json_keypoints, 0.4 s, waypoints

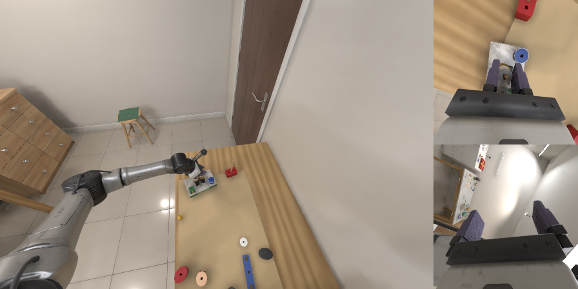R -157 -241 988, -85 49 -20, -41 -35 84, 94. L 541 272 127, 42 -32 -85, -61 -80 0, 25. Base. Head 25 51. Camera 229 32 833, 57 27 -78, 43 -90 0
{"right": {"points": [-55.3, -299.9, 1012.4, -133.8, -220.8, 940.2, -180.1, -261.2, 1036.2]}, "left": {"points": [490.2, 310.5, 229.0, 527.0, 253.8, 127.3, 554.1, 289.4, 127.1]}, "base": [0.0, 0.0, 0.000], "head": [0.441, 0.891]}

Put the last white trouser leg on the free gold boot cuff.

{"right": {"points": [-55.3, -300.2, 1012.5, -133.8, -221.0, 940.3, -180.1, -261.4, 1036.3]}, "left": {"points": [490.3, 310.4, 224.2, 522.6, 247.9, 122.5, 558.8, 295.5, 122.3]}, "base": [-0.1, -0.1, 0.000]}
